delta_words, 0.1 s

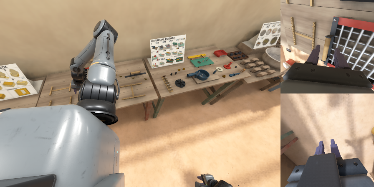R 404 836 -163, 0 100 0, 9 -1 -100, 24. L -516 670 434, -40 91 -11, 88 42 24, 46. Base. Head 85 58. Camera 1616, 0 85 53, 100 0 0

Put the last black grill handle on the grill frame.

R right 0 L right 1 up 3 away 1 tipaway 0 B500500500
